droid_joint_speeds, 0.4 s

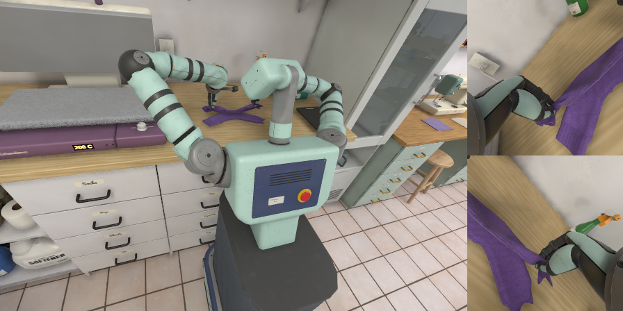R joints 113 61 -60 121 114 -120 123, 522 -93 659, 1 0 -100, 100 0 1, 1, tips 13 32 104, 18 47 105, 3 45 105. L joints 152 68 -110 122 108 -77 107, 524 114 659, 1 0 -100, -100 0 -1, 2, tips 13 -29 105, 18 -44 106, 4 -44 105. Torso joints 100. Base. Camera -316 324 1133, 69 -29 -66, -28 -95 13

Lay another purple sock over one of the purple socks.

[-0.10, 0.04, -0.11, 0.38, -0.11, 0.03, 0.31, 1.00, 0.000, 0.000, 0.000, 0.000, 0.000, 0.000, 0.000, 0.000, 0.000, -0.06, 0.01, -0.07, 0.37, -0.28, 0.03, 0.40, 1.00, 0.000, 0.003, 0.002, 0.000, 0.000, 0.000, 0.000, 0.000, 0.000, 0.001, 0.000, 0.000, 0.000]
